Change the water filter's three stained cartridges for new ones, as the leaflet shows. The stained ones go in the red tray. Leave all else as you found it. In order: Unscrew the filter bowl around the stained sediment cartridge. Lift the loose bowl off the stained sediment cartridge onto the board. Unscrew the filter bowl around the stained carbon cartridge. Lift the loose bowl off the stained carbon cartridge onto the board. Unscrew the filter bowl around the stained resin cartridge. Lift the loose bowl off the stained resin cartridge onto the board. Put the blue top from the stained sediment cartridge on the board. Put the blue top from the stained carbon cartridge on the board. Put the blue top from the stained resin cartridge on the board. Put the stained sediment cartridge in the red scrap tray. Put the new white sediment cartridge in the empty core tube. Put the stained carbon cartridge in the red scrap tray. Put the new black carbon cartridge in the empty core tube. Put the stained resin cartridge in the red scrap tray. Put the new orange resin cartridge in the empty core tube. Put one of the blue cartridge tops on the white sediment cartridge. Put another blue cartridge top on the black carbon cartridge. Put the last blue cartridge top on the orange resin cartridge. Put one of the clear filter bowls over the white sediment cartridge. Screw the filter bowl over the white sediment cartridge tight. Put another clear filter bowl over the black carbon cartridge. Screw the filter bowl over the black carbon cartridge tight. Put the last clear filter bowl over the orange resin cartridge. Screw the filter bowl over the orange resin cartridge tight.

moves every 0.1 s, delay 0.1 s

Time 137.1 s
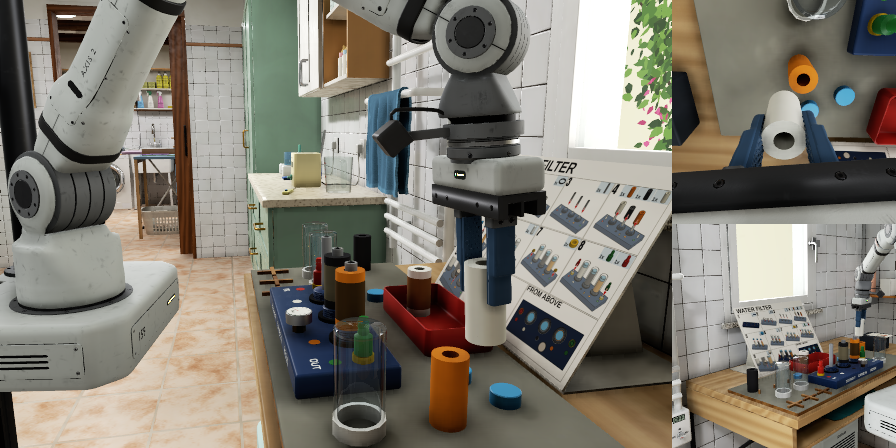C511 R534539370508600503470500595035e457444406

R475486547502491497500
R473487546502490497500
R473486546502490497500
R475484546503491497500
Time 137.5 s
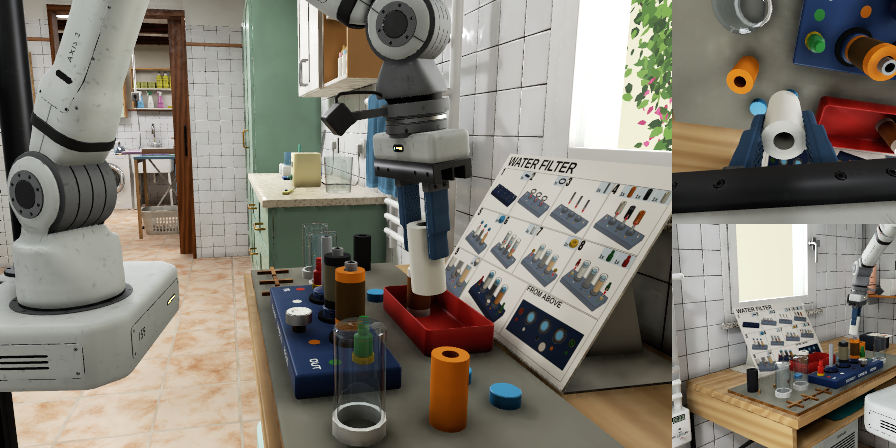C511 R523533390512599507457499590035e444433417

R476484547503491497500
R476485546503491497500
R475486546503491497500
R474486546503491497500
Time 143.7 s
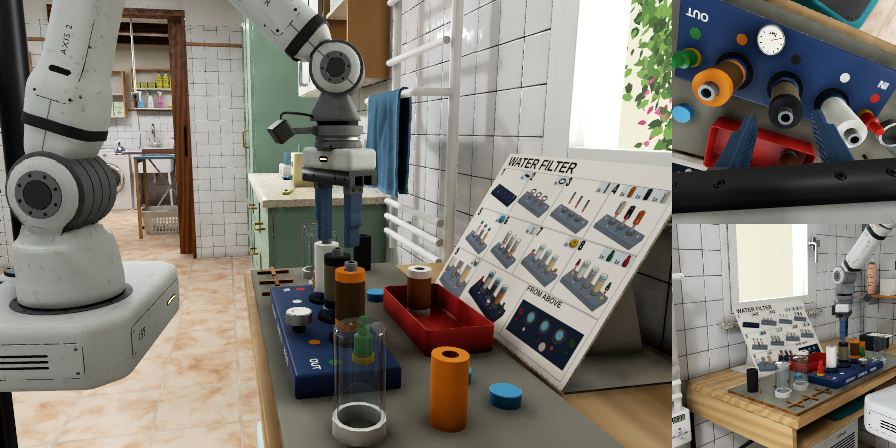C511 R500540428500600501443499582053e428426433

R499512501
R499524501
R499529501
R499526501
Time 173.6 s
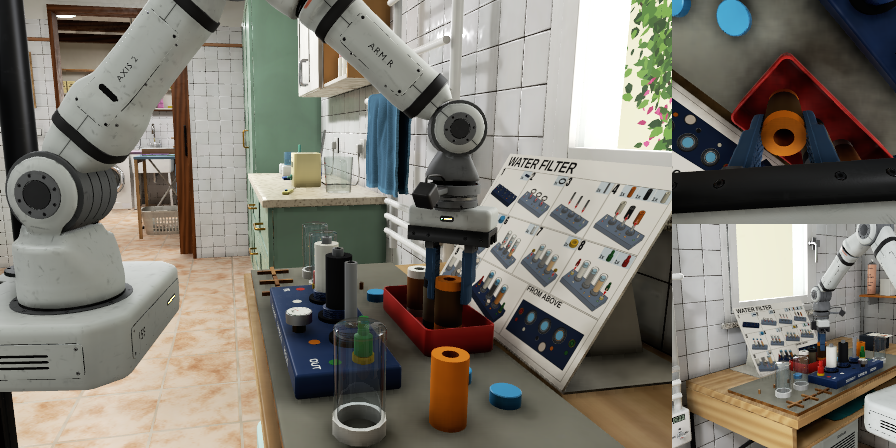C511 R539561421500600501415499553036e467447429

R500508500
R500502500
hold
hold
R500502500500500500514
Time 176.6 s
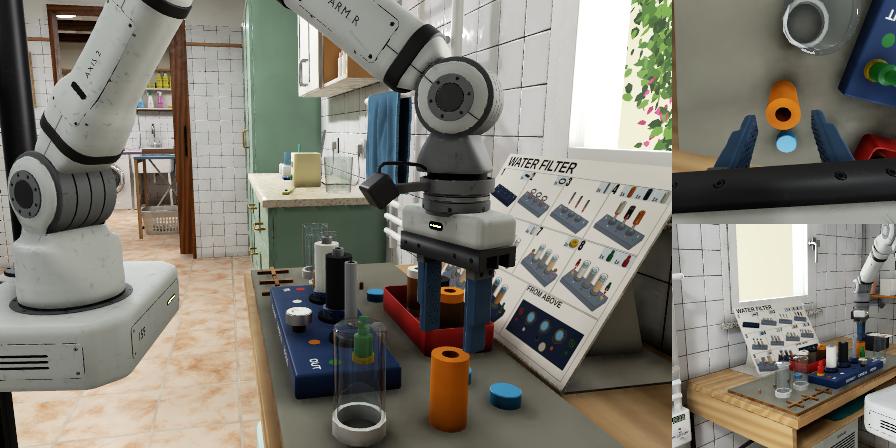C511 R529552372501600501451499587053e459445407

R502522502
R502528501
R500525500
R499515499
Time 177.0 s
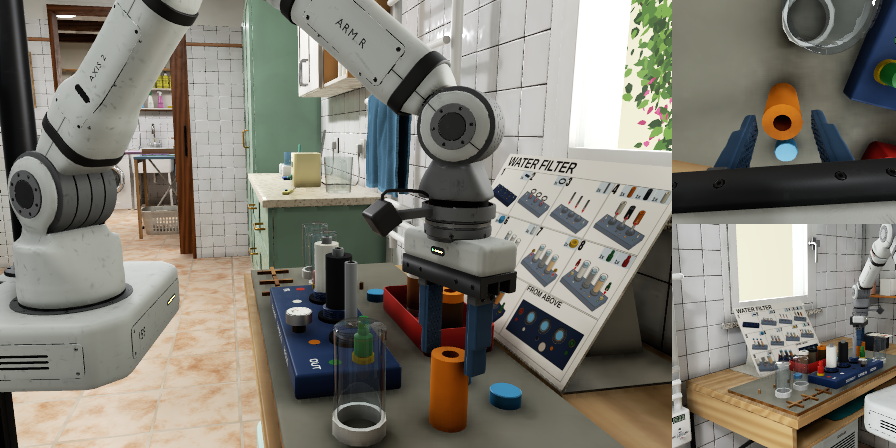C511 R529560373500600501451499587053e462448406

hold
hold
R500500500500500500473
R500500500
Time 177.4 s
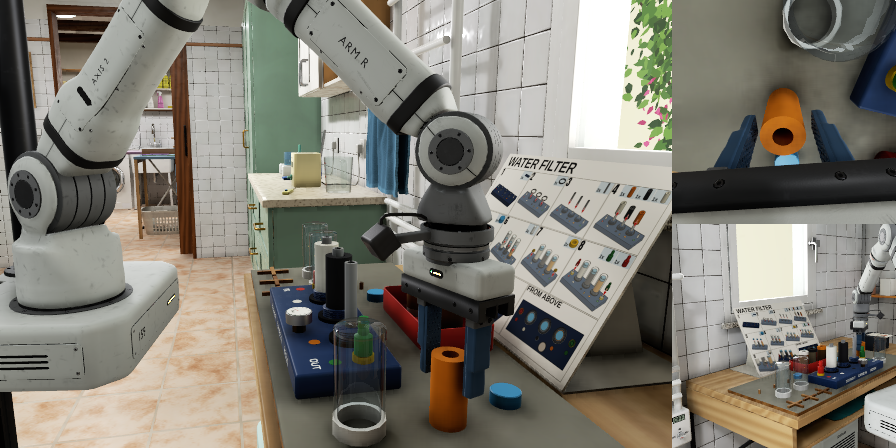C511 R529564372501600501451499587053e464450405

hold
hold
hold
hold
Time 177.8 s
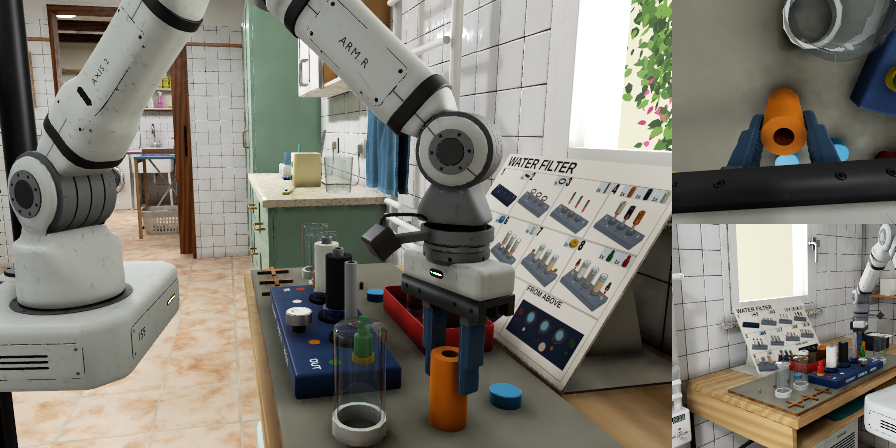C511 R529564372500600501451499587037e464450405

R500498500
R500489499
R500479498
R500475499
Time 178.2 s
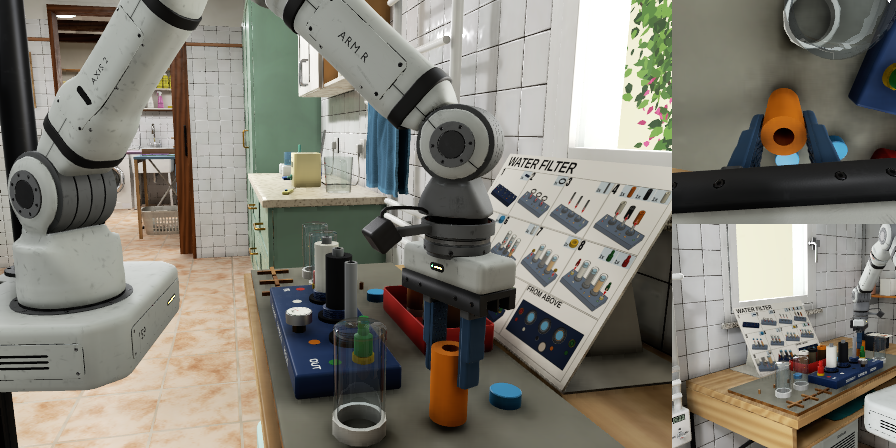C511 R529561372500600501451499587037e463449405

R500478501
R500486501
hold
hold
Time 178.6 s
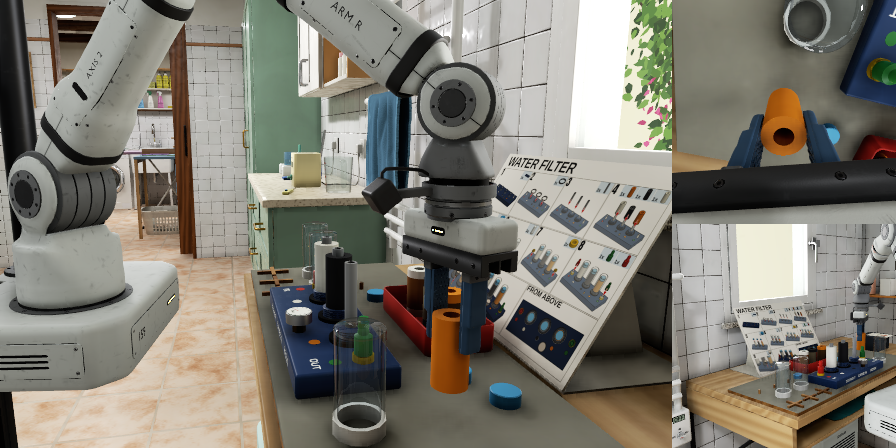C511 R529553372501600501451499587037e460446407

hold
R493489507501499498500
R486478515503497496500
R477468526504495494500
R472466533505493493500
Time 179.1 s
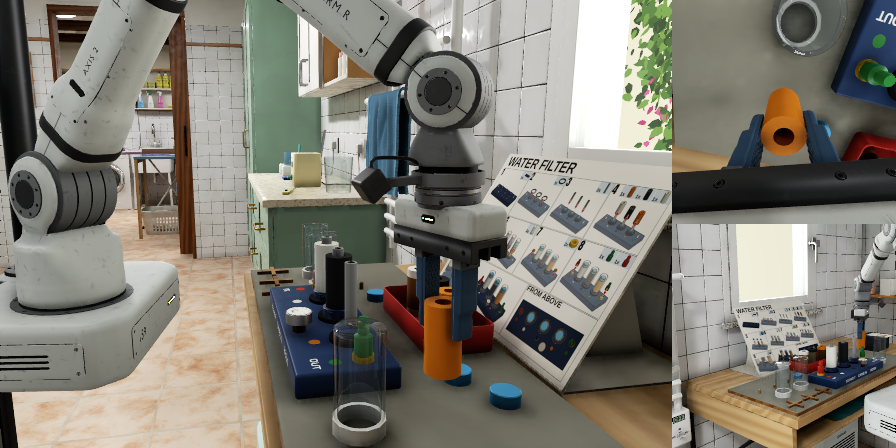C511 R525547376505600504449499586037e451439411

R471465537506493493500
R472465537506493493500
R472467537506493493500
R472470536507493493500
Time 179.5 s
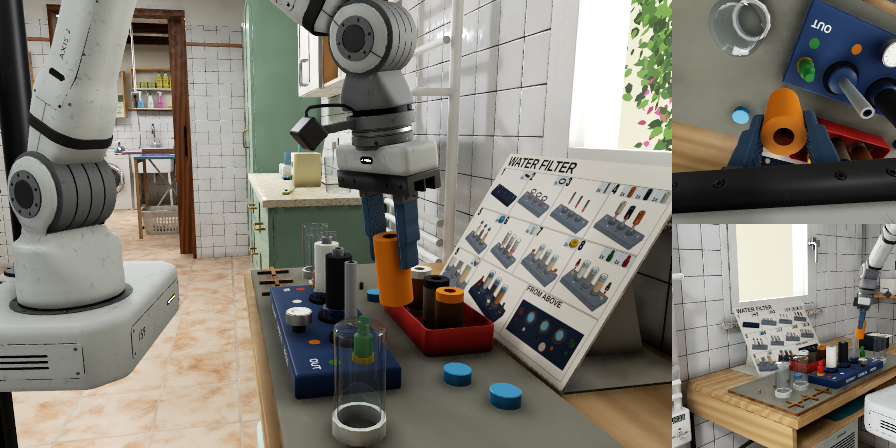C511 R514535390513599511441499581037e436430419

R473478533506494494500
R477489527504496496500
R486503517503498498500
R494513507
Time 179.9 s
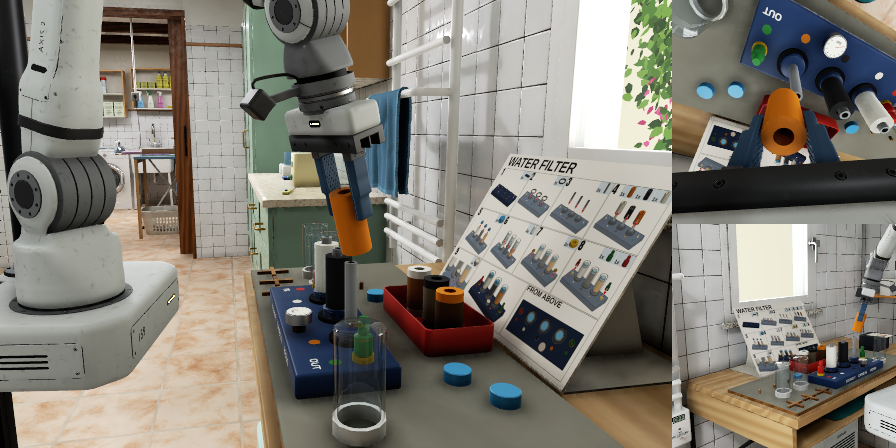C511 R503526403521596519435499576037e419424427

R499512501
hold
hold
R500500500
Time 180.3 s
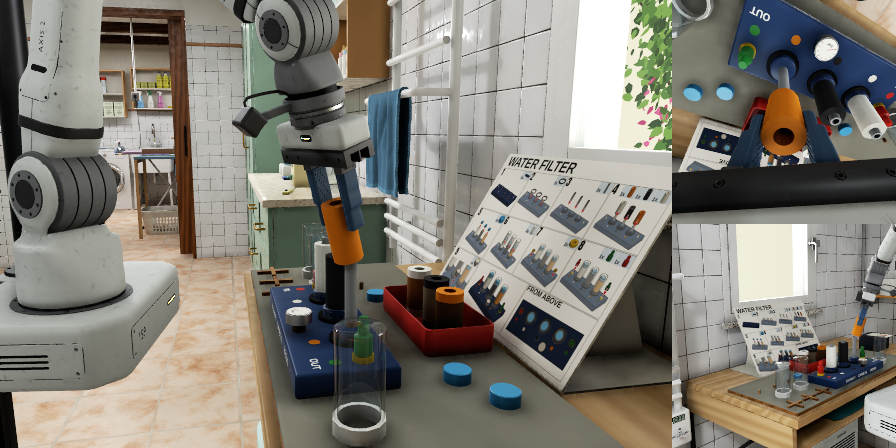C511 R501529405521595521434498575037e419424427

hold
R501503502
R502505504
R503505504
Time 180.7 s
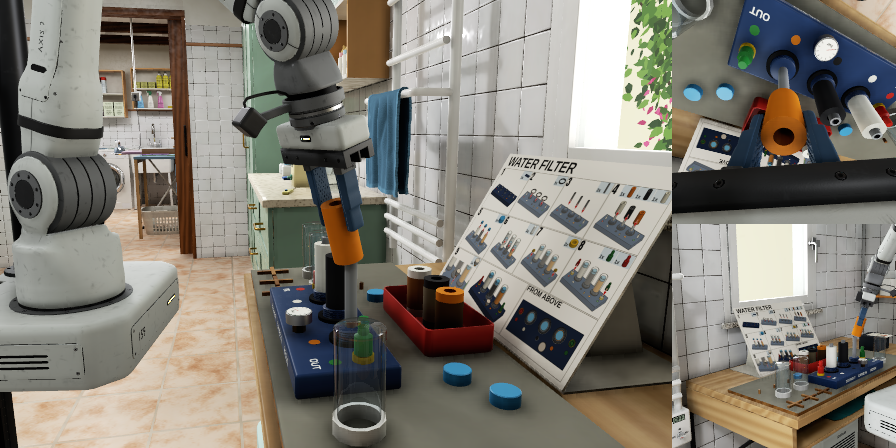C511 R501530405521595521434498575037e420424427

R503503504499500501500
R504501505494500506500
R506501505489500511500
R506502504487500514500
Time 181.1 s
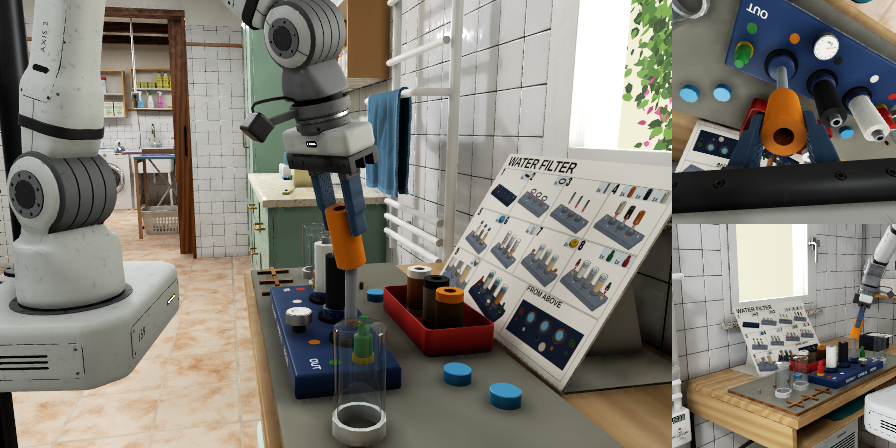C511 R503531408516598515434499575037e423425428

R504503502488500514500
R501502501492500509500
hold
hold
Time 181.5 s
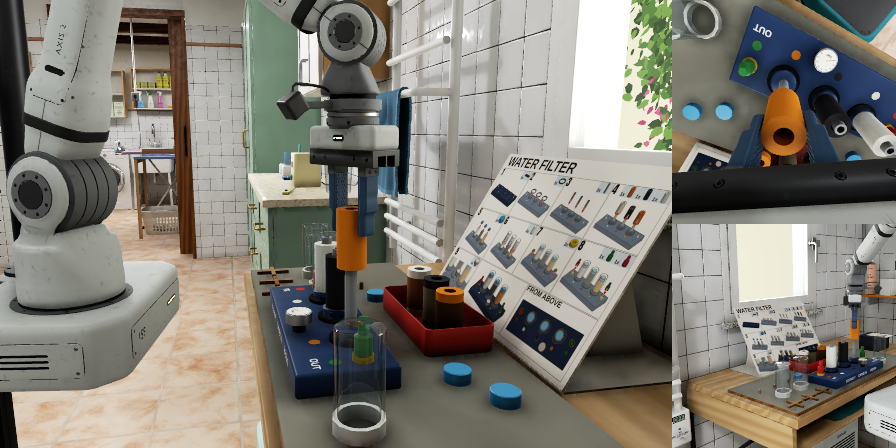C511 R505532409500600501434499575037e429426428

hold
R501510500
R501519500
R500525500
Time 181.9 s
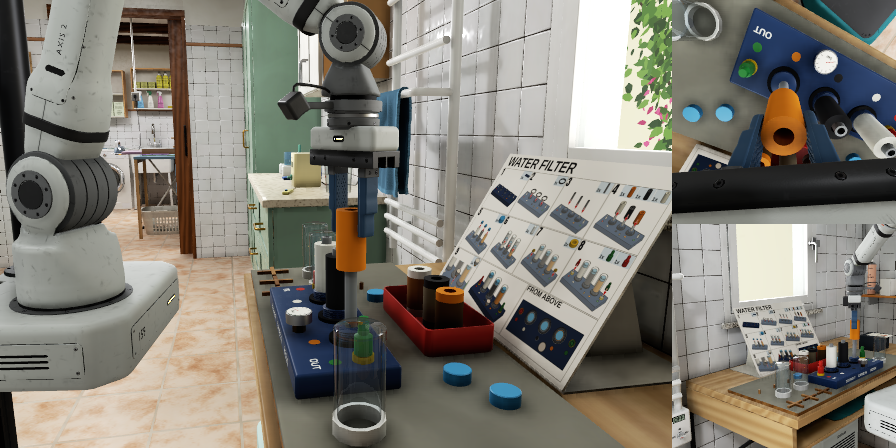C511 R505535409500600501434499576037e431427428

R498527500
R498527499
R499525499
R500521499
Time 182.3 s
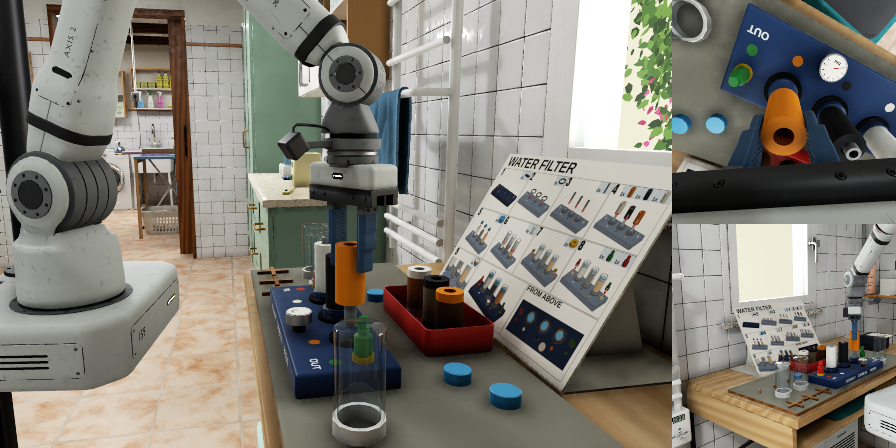C511 R504545409500600501434499575037e436429427

R499516500500500500516
R499509500
hold
hold
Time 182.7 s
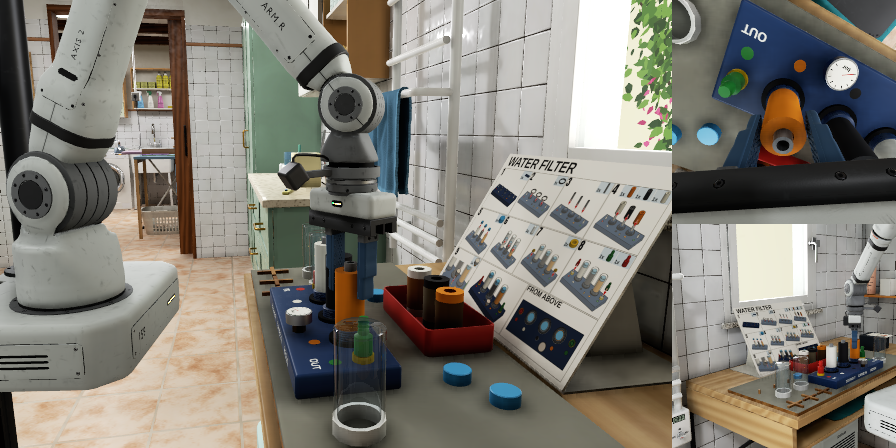C511 R504552408500600501434499575051e440431425

hold
hold
R500488500500498500500
R501476500500495500500
R501468501500493500500
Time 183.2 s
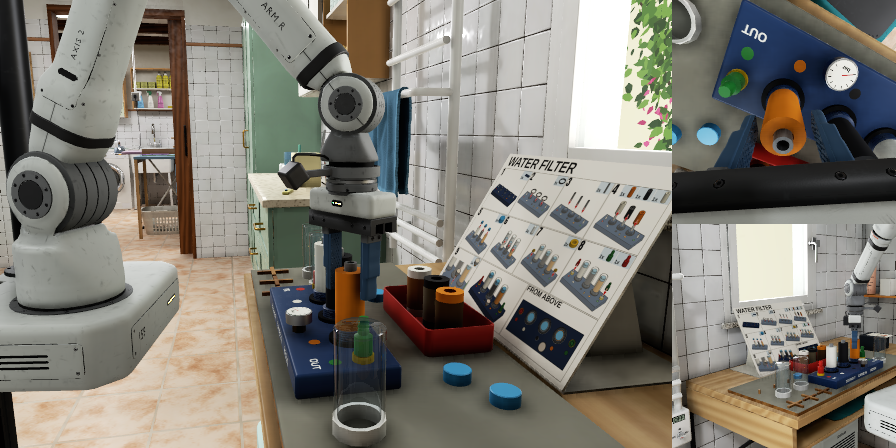C511 R504550408500600501434499575053e439430426

R502468503500491500496
R504473512500491500500
R506481525500491500500
R509491539500490500500
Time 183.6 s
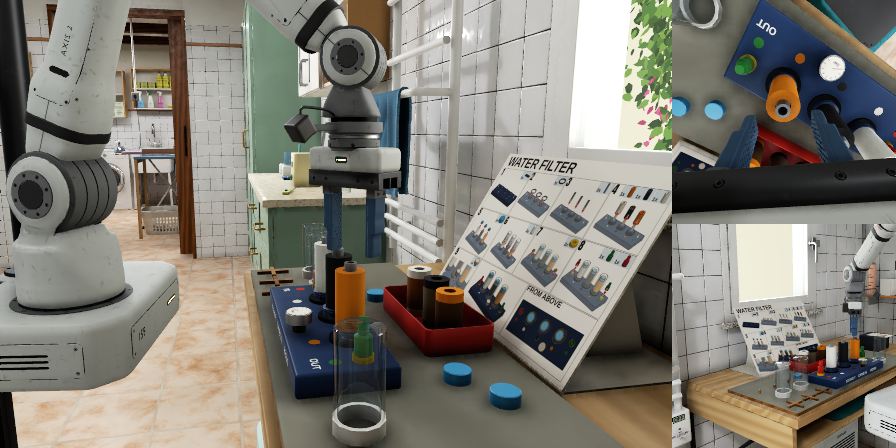C511 R505538410500600501425499566050e432427428

R510499548501490500500
R510504552501490500500
R510507552500490500500
R510508551500491500500
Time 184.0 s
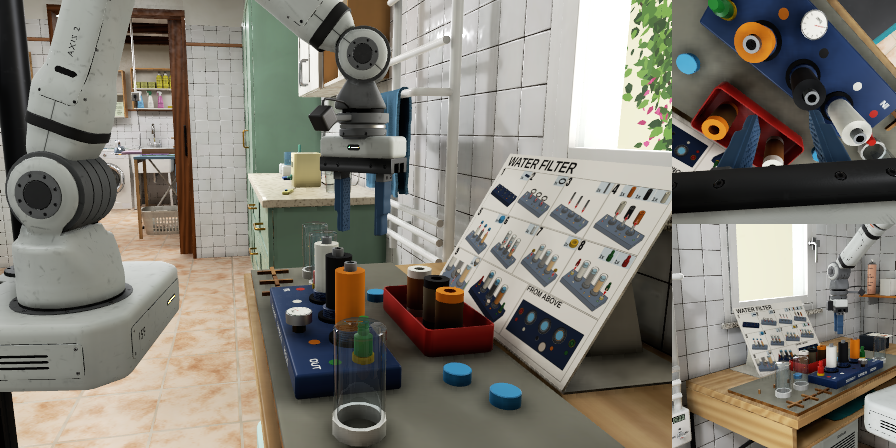C511 R509536429500600501416499555049e433427434

R511509550501491500500
R511512550501490500500
R511517550501490500500
R510525546501491500500
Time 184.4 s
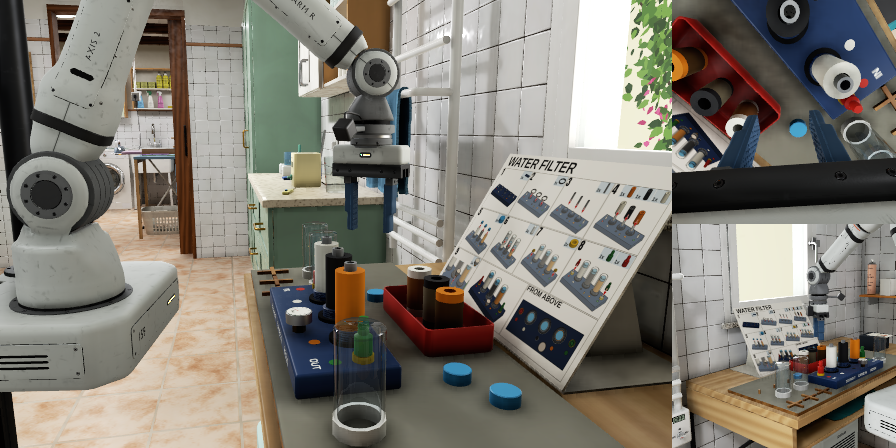C511 R514541453499600501408499540049e441431443

R508534538501491500500
R506542528501490500500
R504545520501491499500
R501541512500493499500
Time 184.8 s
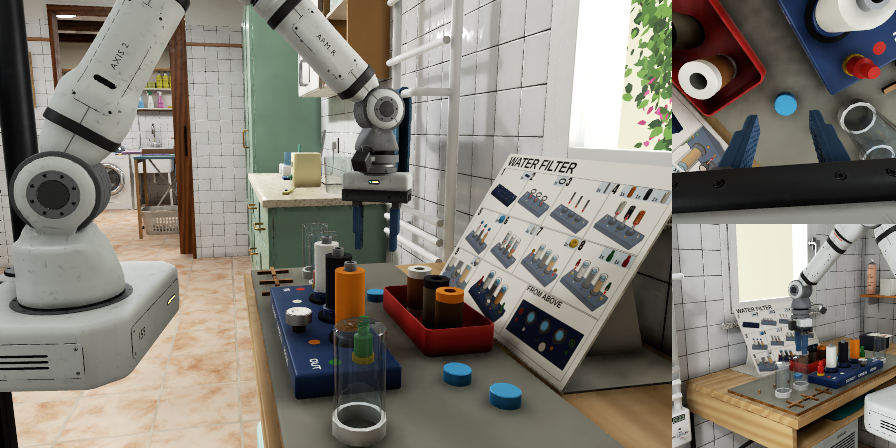C511 R517553467499600501404499529049e450436449

R499532505500495500500
R499518501501497500500
hold
hold
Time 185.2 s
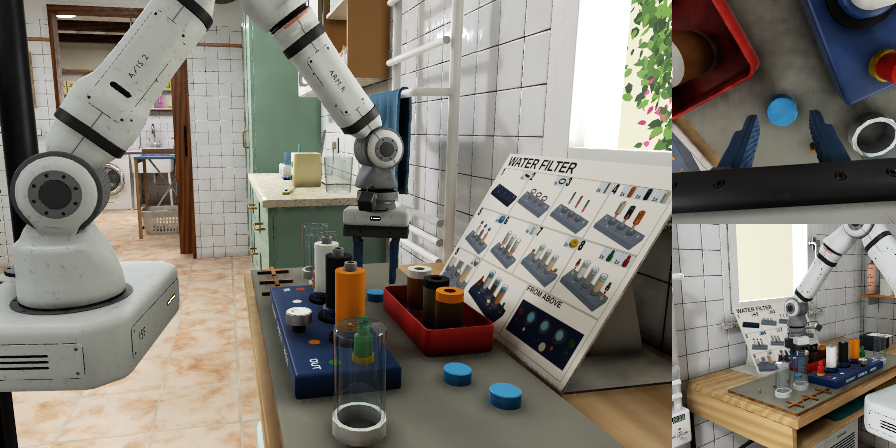C511 R517567470499600501402499521049e458441452

hold
R501509500
R501517499
R501517499
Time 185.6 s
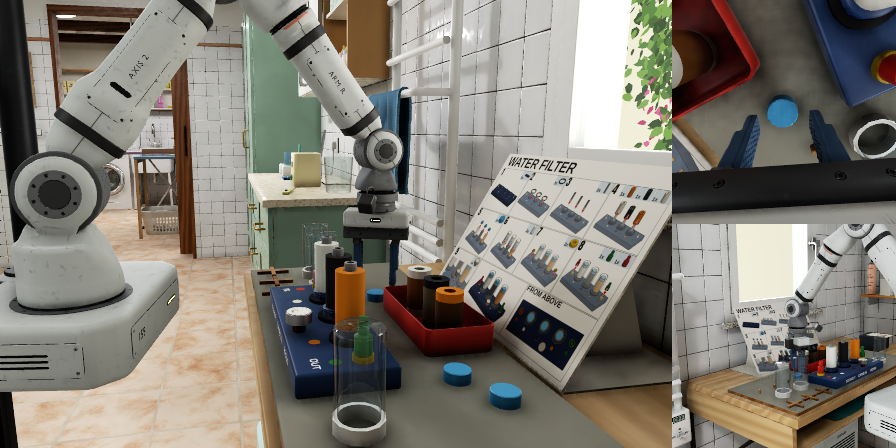C511 R517568470499600502402499521049e459442452

R499513500
R499507500
hold
hold
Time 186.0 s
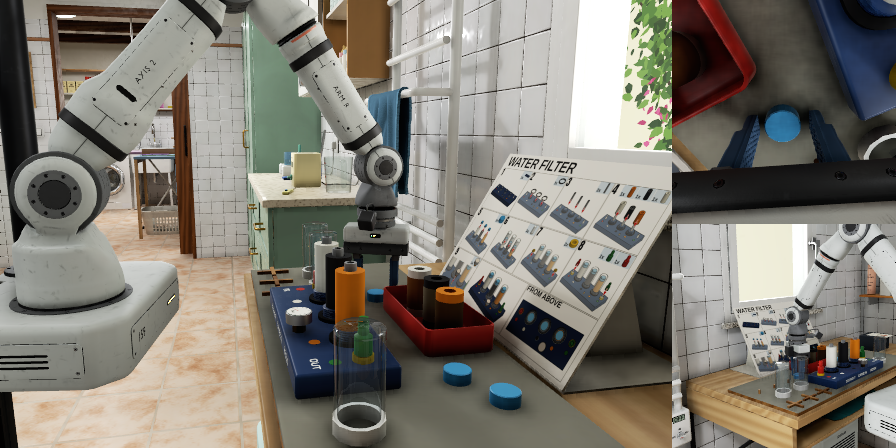C511 R517574470499600502402499521049e462445453

R500499500500500500474
hold
hold
hold
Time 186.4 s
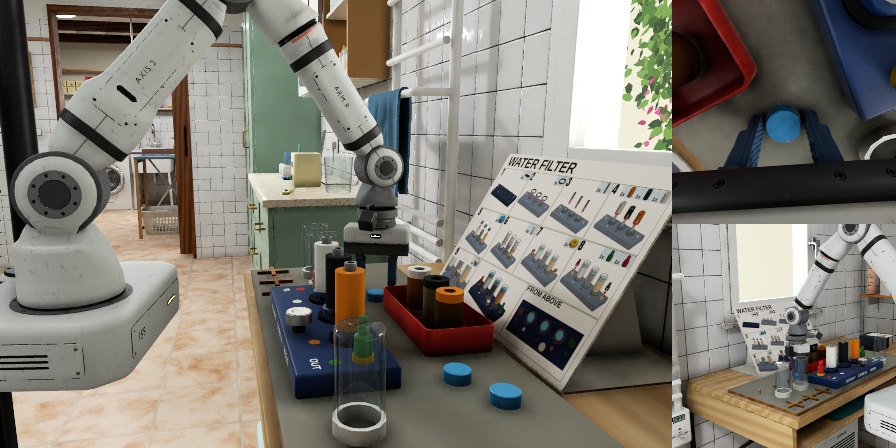C511 R518574470499600502402499521034e462445453

hold
hold
R500498500
R499489500
R499479500
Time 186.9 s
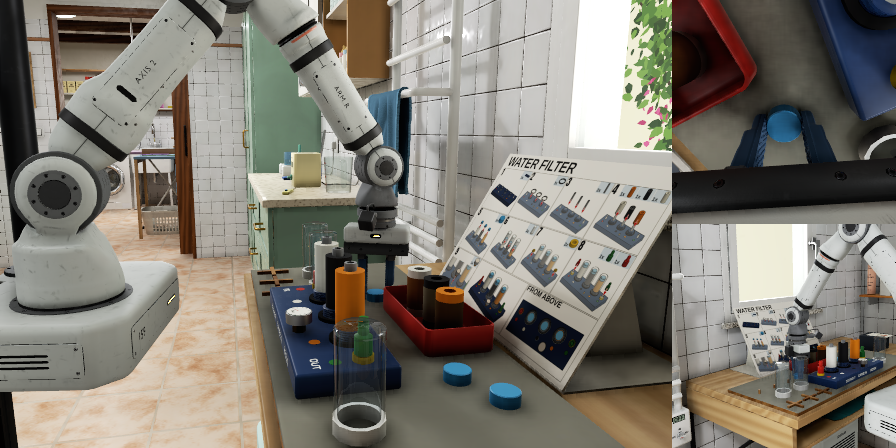C511 R518574470499600502402499521033e461444453

R499475500
R500477500
R500486500
R500494500
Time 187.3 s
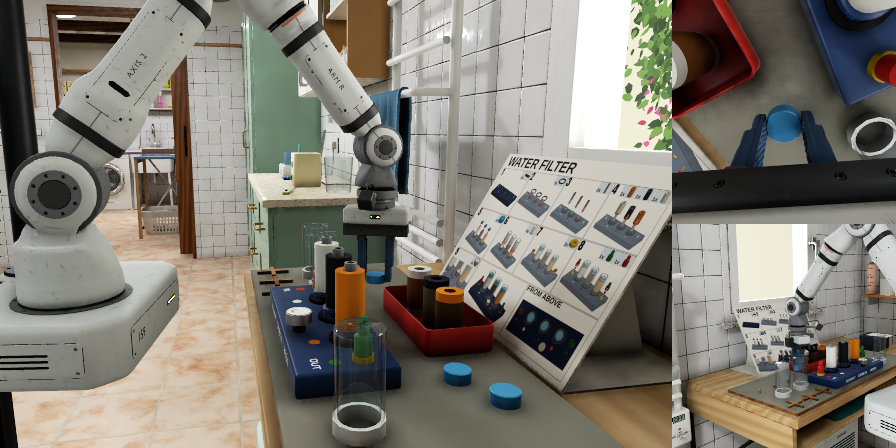C511 R517565470499600502402499521033e457440452

hold
hold
R497487498502501499500
R493473495506504498500
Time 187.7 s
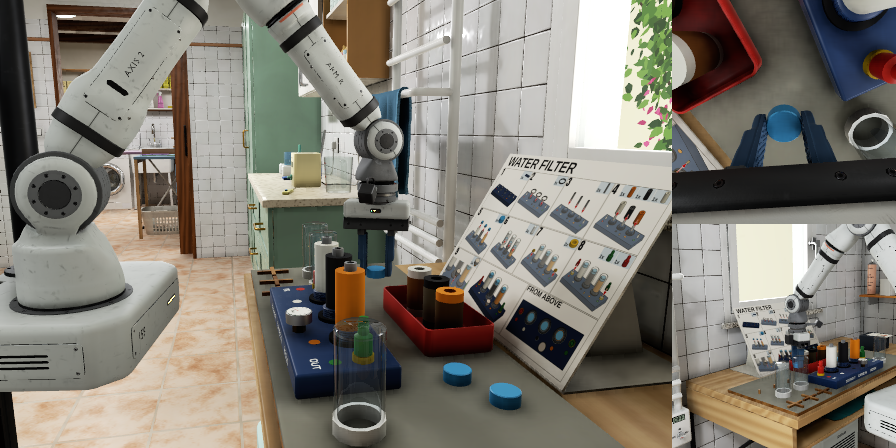C511 R517563470499600502402499521033e456440451

R486461487510506498500
R479458480513508498500
R476458476514508497500
R474461472514509496500
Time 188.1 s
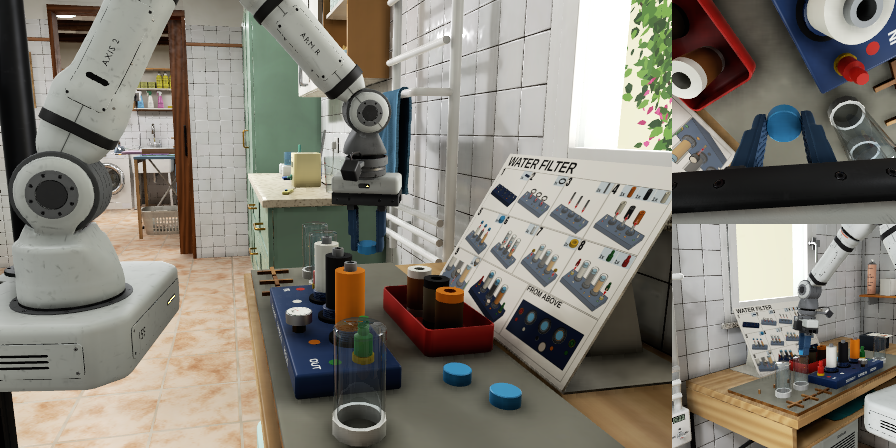C511 R512549465503599515404499529033e442431443

R472467469513509495500
R471474467512508495500
R476487472510506496500
R483501479507505498500
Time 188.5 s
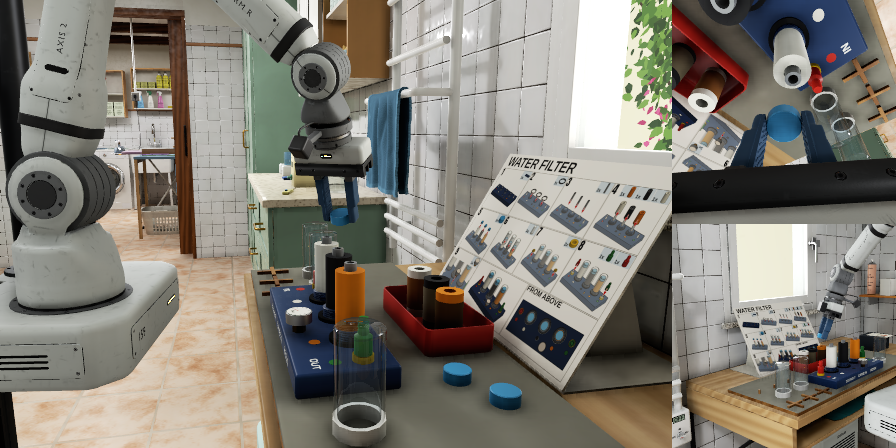C511 R499534450515593535409499541033e417424434

R491514488504503499500
R496519495
R499514498
hold
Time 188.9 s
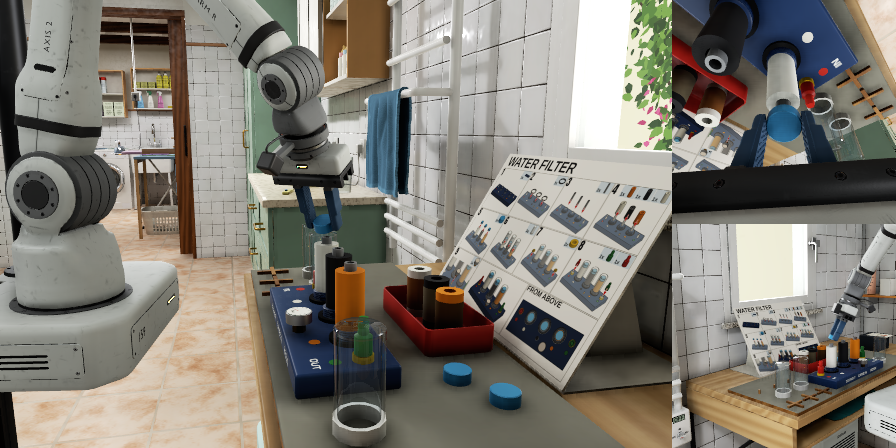C511 R495539446517590539410498544033e418424433

hold
hold
R500502501
R500504502
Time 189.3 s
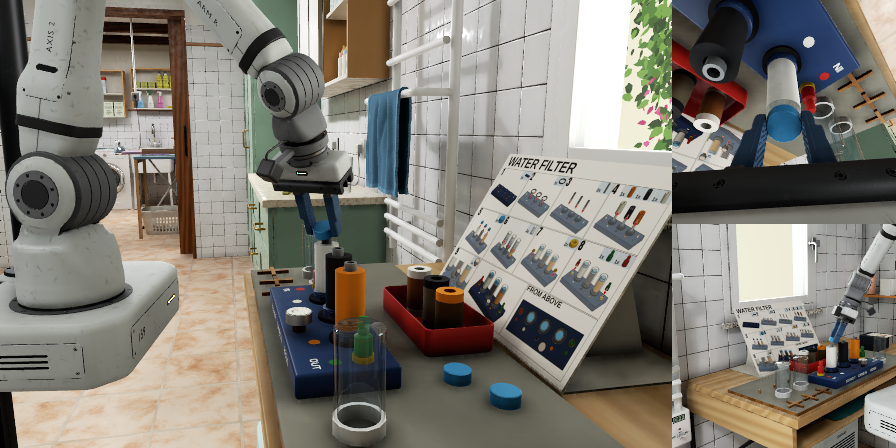C511 R495540446517590539410498545033e419424433

R501503503
R502501505499500501500
R502500504493500504500
R501501503486500507500
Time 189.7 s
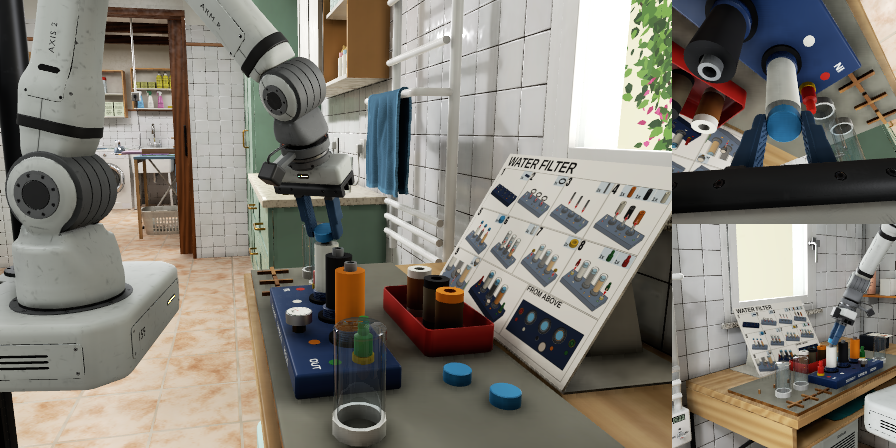C511 R495541447517591539410498545033e420424433

R501501501483500508500
R501501500483500508500
R501502499482500508500
R501502499483500507500
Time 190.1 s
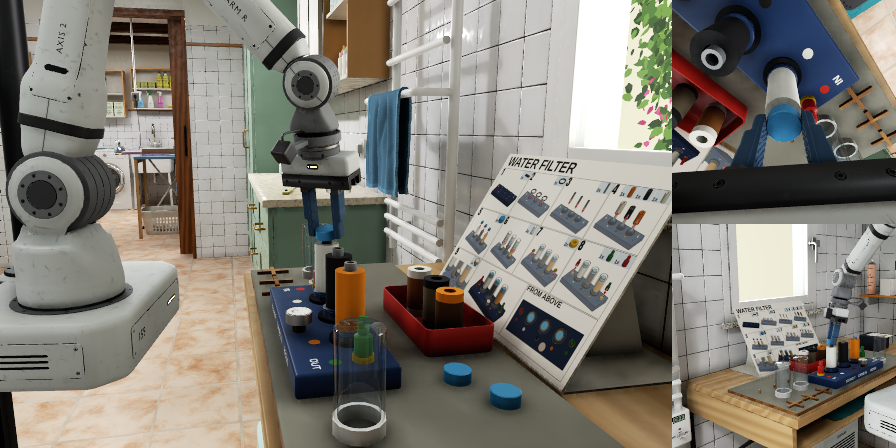C511 R496541448506598517411498545033e422425436

R501501499490500504500
hold
hold
R499500500500500500500
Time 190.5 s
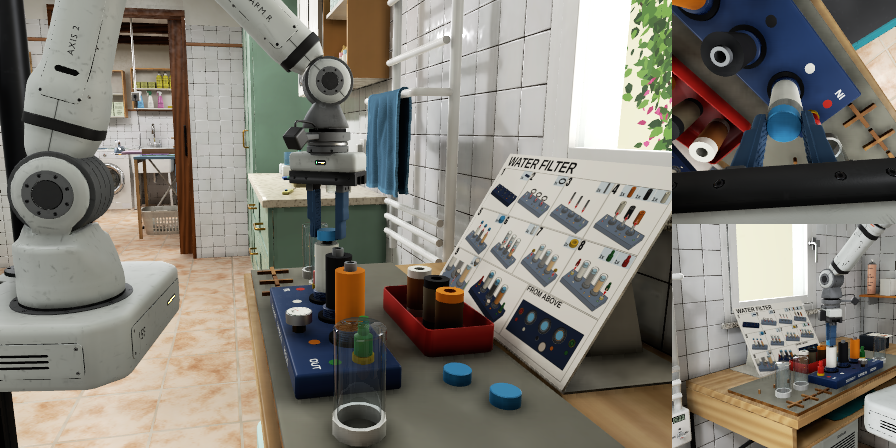C511 R496542448500600502411499545033e426425438

hold
hold
R500502500
R500504500
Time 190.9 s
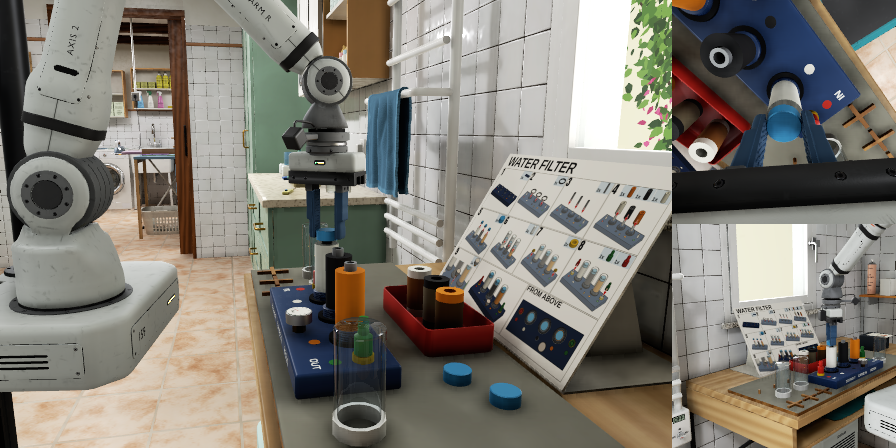C511 R496542448500600501411499545033e426426438

hold
hold
hold
R500500500500500500516
hold
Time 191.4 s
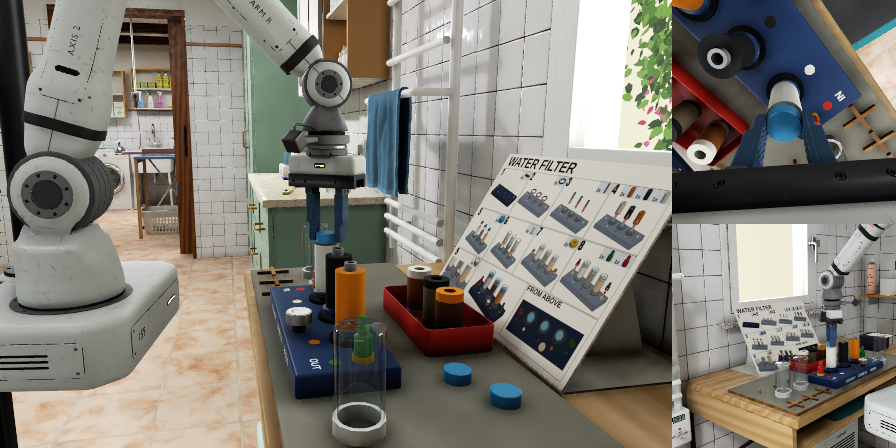C511 R496543448500600502411499545033e427426438

hold
hold
hold
hold
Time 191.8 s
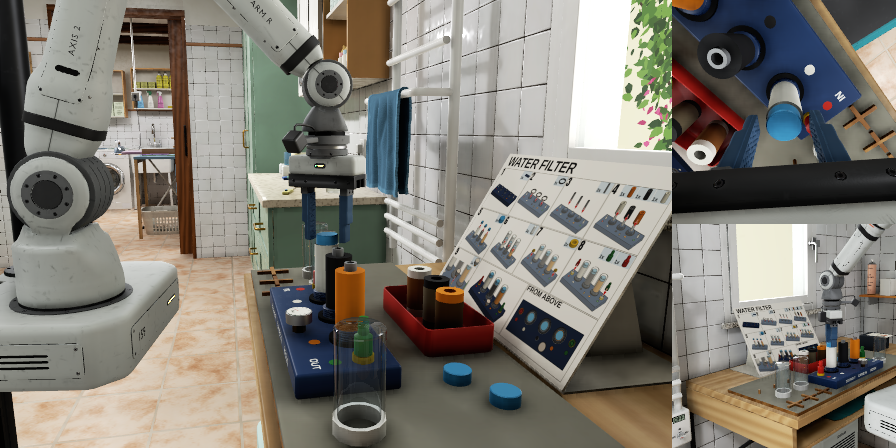C511 R496543448500600502411499545049e427426438

R500494500
R500483500500502500500
R504478494500504500500
R510481484500506500500
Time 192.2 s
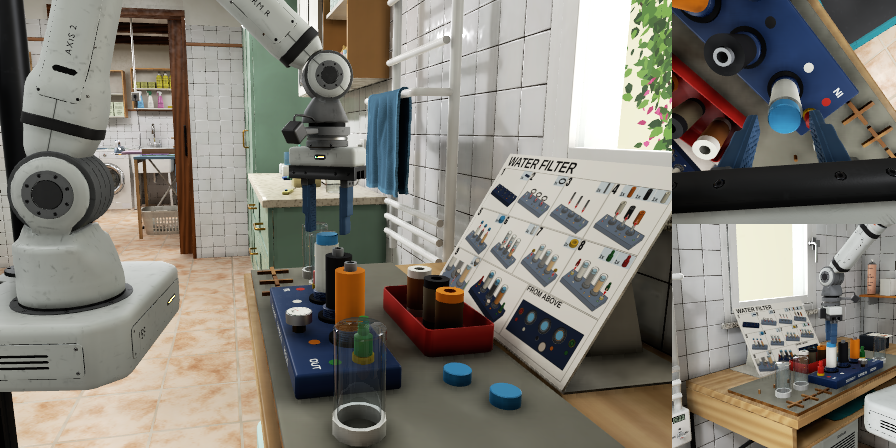C511 R497537447500600501412499547049e423425438

R520490473500507501500
R529499464500507501500
R533507459500507500500
R533510458499507500500
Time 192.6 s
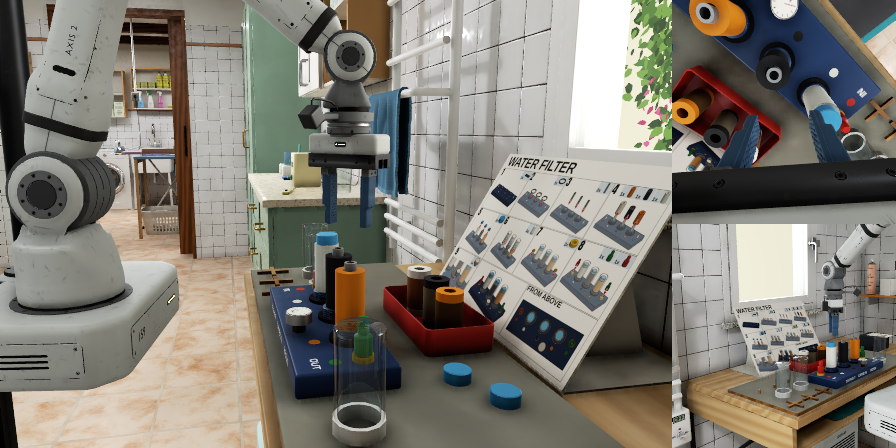C511 R506535435499600502417498555049e428426436

R531512458499507500500
R530514458499507499500
R529515459500507499500
R529515461500507500500
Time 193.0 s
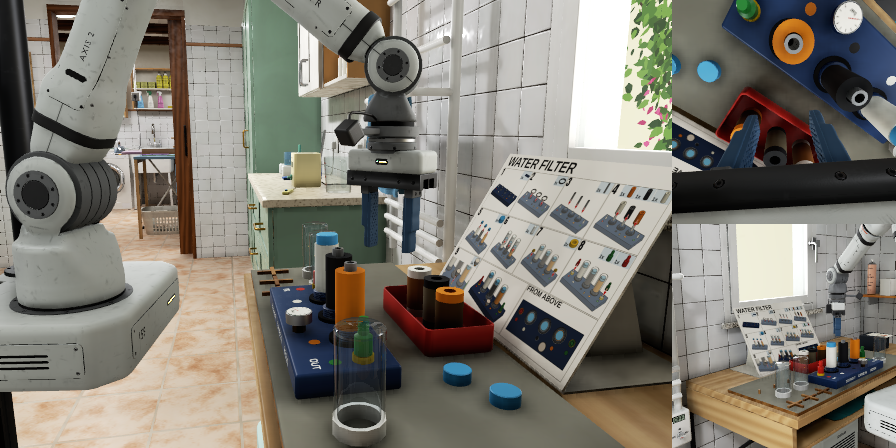C511 R519541417500600502423499564049e442431430

R529520462499507500500
R528527462499507499500
R523534467499507499500
R518540475500507499500
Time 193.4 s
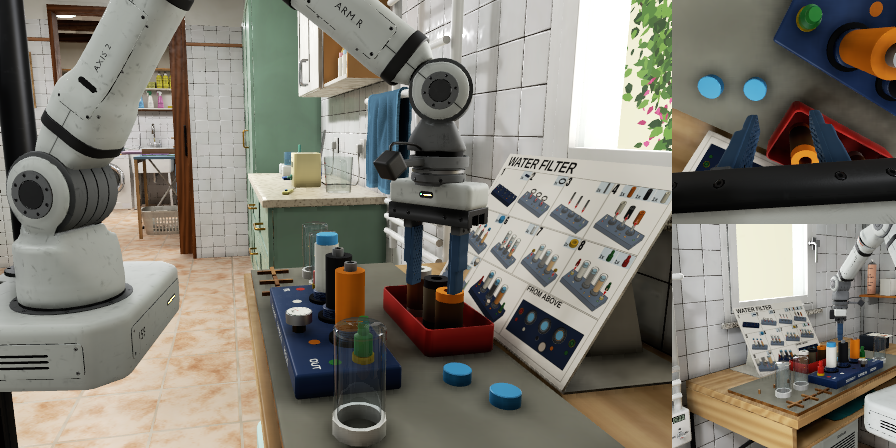C511 R532552400500600502431499572049e460442420

R511541485500507500500
R505536492499505500500
R501525497499503499500
R500511499
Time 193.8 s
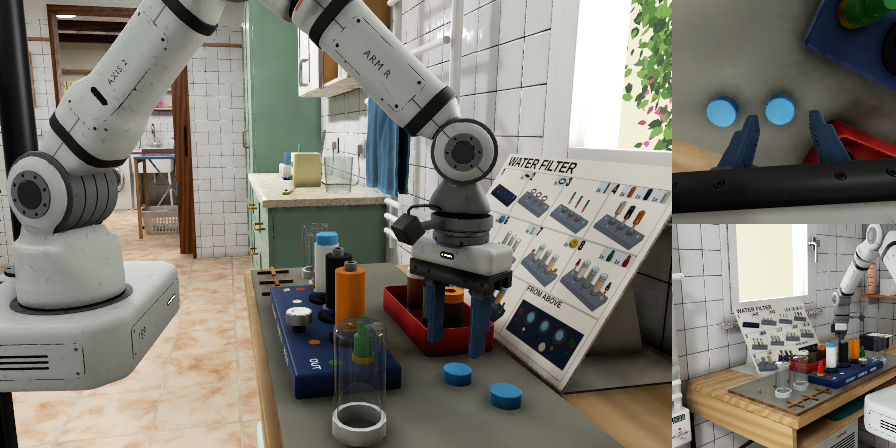C511 R535566395499600501436499577049e467449416

R500502500
R500500500500500500500
hold
R501504500
R503512500
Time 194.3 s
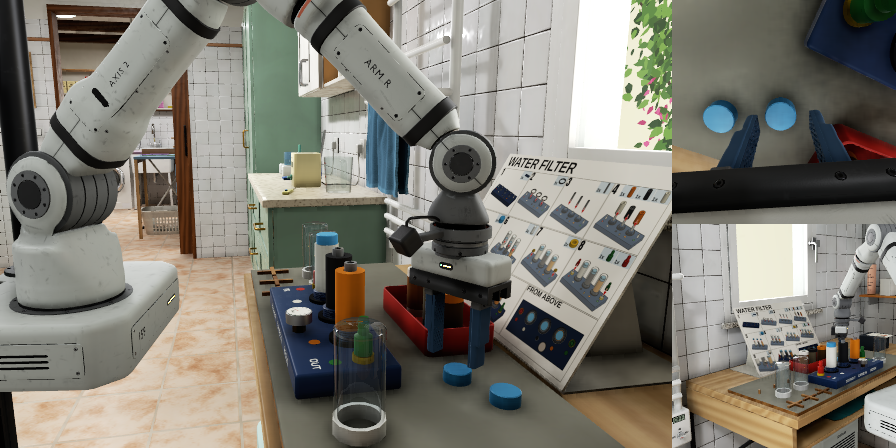C511 R535568395500600501437499578049e469451415

R505517499
R504515498
R501509499
R500504500
